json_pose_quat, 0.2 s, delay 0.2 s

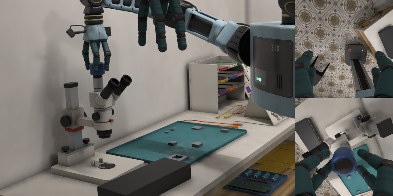R 506 -408 359, 0 1 -100, 18 -98 -1, 51, tips 18 -34 131, 19 33 131, -19 34 130, -19 -34 131. L 495 237 484, 0 0 -100, 0 -100 0, 112, tips 19 66 131, 19 -66 131, -19 -66 131, -19 66 131. Base. Camera 773 1108 567, -27 -94 -20, -96 28 -5
{"right": {"position": [0.506, -0.408, 0.359], "rotation": [0.003, -0.996, -0.088, 0.000], "gripper": 0.051, "thumb": [0.018, -0.034, 0.131], "index": [0.019, 0.033, 0.131], "middle": [-0.019, 0.034, 0.130], "ring": [-0.019, -0.034, 0.131]}, "left": {"position": [0.495, 0.237, 0.484], "rotation": [0.000, -1.000, 0.000, 0.001], "gripper": 0.112, "thumb": [0.019, 0.066, 0.131], "index": [0.019, -0.066, 0.131], "middle": [-0.019, -0.066, 0.131], "ring": [-0.019, 0.066, 0.131]}, "base": [0.000, 0.000, 0.000]}

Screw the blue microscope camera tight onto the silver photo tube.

{"right": {"position": [0.505, -0.408, 0.382], "gripper": 0.066, "thumb": [0.018, -0.041, 0.131], "index": [0.019, 0.041, 0.131], "middle": [-0.019, 0.041, 0.130], "ring": [-0.019, -0.041, 0.131]}}
